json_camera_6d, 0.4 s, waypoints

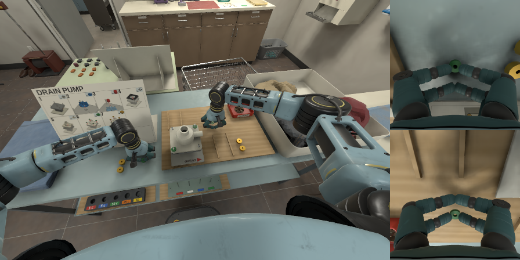R 96 -19 691, 0 58 82, -99 12 -9, 0, tips 19 -6 108, 19 7 108, -19 13 108, -19 -13 108. L -243 132 624, 0 58 81, -99 11 -9, 9, tips 19 13 108, 19 -13 108, -19 -7 108, -19 6 108. Base. Head -9 54. Camera 583, 0 -58 -82
{"right": {"position": [0.096, -0.019, 0.691], "rotation": [0.146, 0.807, -0.573, -0.989, 0.118, -0.086], "gripper": 0.000, "thumb": [0.019, -0.006, 0.108], "index": [0.019, 0.007, 0.108], "middle": [-0.019, 0.013, 0.108], "ring": [-0.019, -0.013, 0.108]}, "left": {"position": [-0.243, 0.132, 0.624], "rotation": [0.143, 0.806, -0.574, -0.990, 0.115, -0.086], "gripper": 0.009, "thumb": [0.019, 0.013, 0.108], "index": [0.019, -0.013, 0.108], "middle": [-0.019, -0.007, 0.108], "ring": [-0.019, 0.006, 0.108]}, "base": [0.000, 0.000, 0.000], "head": [-0.152, 0.951]}

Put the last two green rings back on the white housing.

{"right": {"position": [0.096, -0.019, 0.691], "rotation": [0.146, 0.807, -0.572, -0.989, 0.118, -0.086], "gripper": 0.000, "thumb": [0.019, -0.005, 0.107], "index": [0.019, 0.004, 0.106], "middle": [-0.019, 0.011, 0.107], "ring": [-0.019, -0.010, 0.107]}, "left": {"position": [-0.243, 0.122, 0.609], "rotation": [0.143, 0.806, -0.574, -0.990, 0.114, -0.087], "gripper": 0.000, "thumb": [0.019, 0.011, 0.107], "index": [0.019, -0.010, 0.107], "middle": [-0.019, -0.004, 0.106], "ring": [-0.019, 0.004, 0.106]}, "base": [0.000, 0.000, 0.000], "head": [-0.152, 0.950]}
